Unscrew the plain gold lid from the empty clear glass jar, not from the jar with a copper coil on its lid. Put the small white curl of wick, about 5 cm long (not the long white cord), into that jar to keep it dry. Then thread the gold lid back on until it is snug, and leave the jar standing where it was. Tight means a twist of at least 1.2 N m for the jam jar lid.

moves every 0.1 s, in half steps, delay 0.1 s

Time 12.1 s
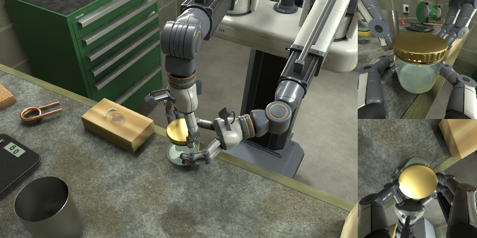C544 R501640386500600500455500589071t500456645i512543646m488544646e509582410 L502653386404521483483501598076t500548645i512454646m488455646e573631416

R502496504500450500500
R502496502500450500500
R502496502500452500500
R504496502500454500500
R502496502498456500500
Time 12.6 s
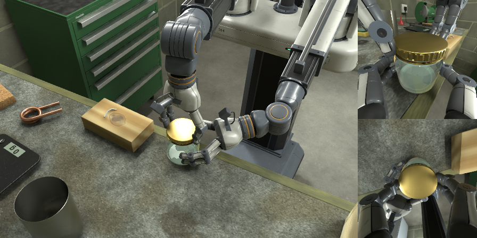C544 R501640386500600500425500566071t500456645i512543646m488544646e509581409 L502653386403521485485500599076t500548645i512454647m488455646e573632415

R502496502498456500500
R502496504500458500500
R502496504500462500500
R502496502500474500500
hold
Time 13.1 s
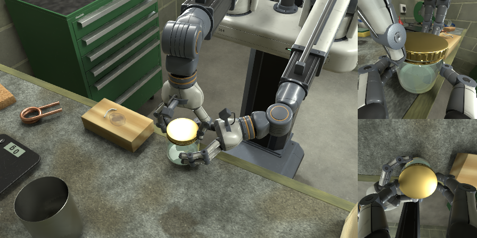C544 R501639386500600500406500535071t500456645i512543646m488544646e509581410 L502653386403521487486501599076t500548645i512455647m488455646e573632415

hold
hold
R500496502500484500500
R500496502500466500500
R500496502500444500500
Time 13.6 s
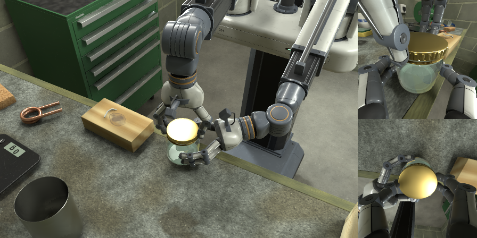C544 R501639385500600500404500527071t500456645i512543646m488544646e509581409 L502653386403521486486501599076t500548645i512454647m488455646e573632415

R500496504500428500500
R500496504500420500500
R500496504500418500500
R500496502500418500500
R500496502500418500500
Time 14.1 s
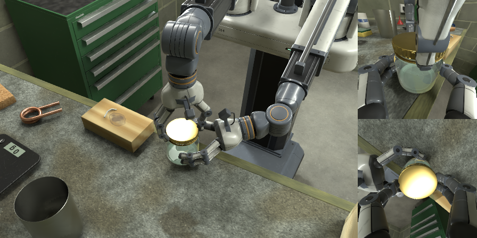C544 R501639385500600500406500467071t500456645i512543646m488544646e509581409 L502653386403521486486500599076t500548645i512455647m488455646e573632415

R500496502498418500500
R500496502498418500500
R500496502500418500500
R500496502500418500500
R500496502500418500500
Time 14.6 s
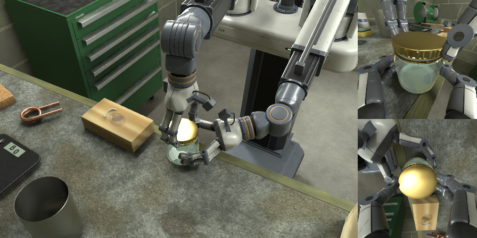C544 R501639386500600500451500413071t500456645i512543646m488544646e509581410 L502653386403521487486500599076t500548645i512454647m488455646e573632414

R500496502500418500500
R500496500500418502500
R500496500500418502500
R502496500500418500500
R502496500500418500500
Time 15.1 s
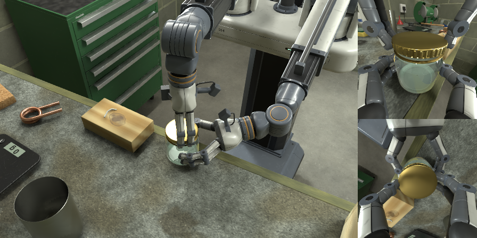C544 R501639386500600500521500402071t500456645i512543646m488544646e509581410 L502652386403521487486500599076t500548645i512454647m488455646e573632414

R500496500500418500500
R500496500498418500500
R502496500500418500500
R502496500500418500500
R502496500500418500500
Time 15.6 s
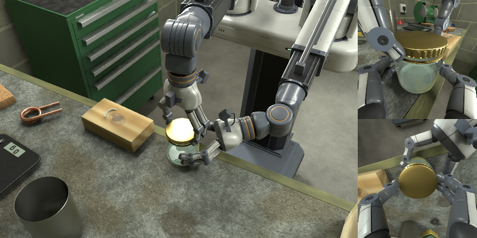C544 R501639386500600500581500441071t500456645i512543646m488544646e509581410 L502653385403521487486500599076t500548645i512454647m488455646e573632414

R502498500500418500500
R502498500500418500500
R502498500500416500500
R502496500498416500500
R502496500500418500500
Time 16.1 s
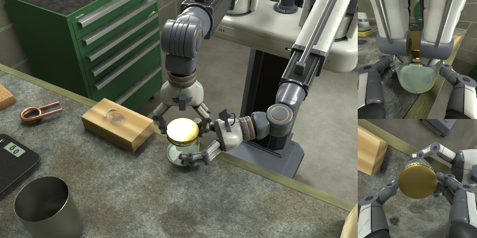C544 R501639386500600500600500510071t500456645i512543646m488544646e509581410 L502653385403521487486500599076t500548645i512454647m488455646e573632414

R502496500500418500500
R504496500500420500500
R504496502500434500500
R502496502500450500500
R502498500500464500500
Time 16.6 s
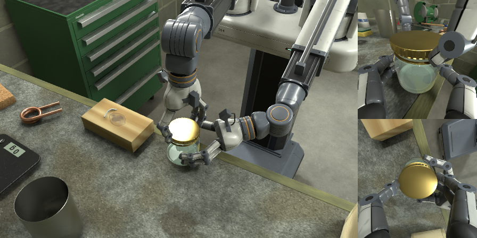C544 R501639386500600500571500570071t500456645i512543646m488544646e509581409 L502653385403521487486500599076t500548645i512454647m488455646e573632414

R502498500498474500500
R502498502498486500500
hold
hold
R502498502500500500500
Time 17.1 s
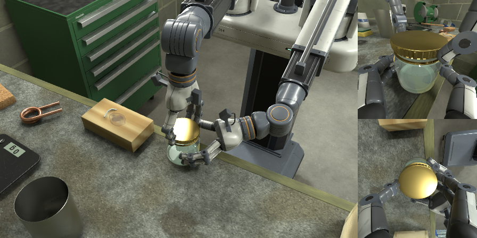C544 R501639386500600500555500583071t500456645i512543646m488544646e509581410 L502653386403521487486500599076t500548645i512454647m488455646e573632414

R502496502
hold
R502494502
R500494502
R500492502
hold
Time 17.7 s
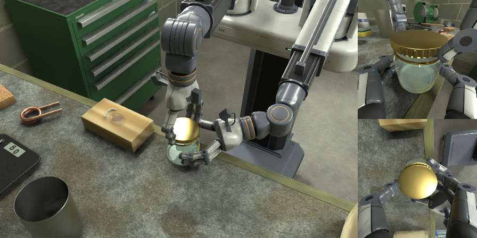C544 R501638386500600500555500583071t500456645i512543646m488544646e509580410 L502653386403521487487500599076t500548645i512454647m488455646e573632414

R502494502
hold
R502494502
R502492502
R502490502
R500490502
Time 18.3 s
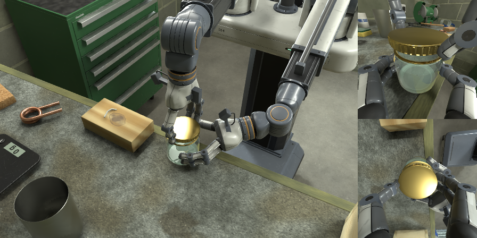C544 R501637386500600500555500583071t500456645i512543646m488544646e509580410 L502653386403521487487500599076t500548645i512454647m488455646e573632414

R500488502
R500486502
R500484502i500474496
R500484502
R500484502
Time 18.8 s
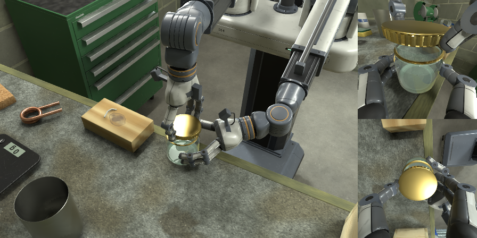C544 R501635386500600500555500583070t500456645i512542646m488544646e509577410 L502653386403521487487500599076t500548645i512454647m488455646e573632414

R502486502
hold
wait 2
Rt500531494i500478497m500474496
Rt500526496i500482498m500478497
R498498506500502500500t500523497i500485499m500480498
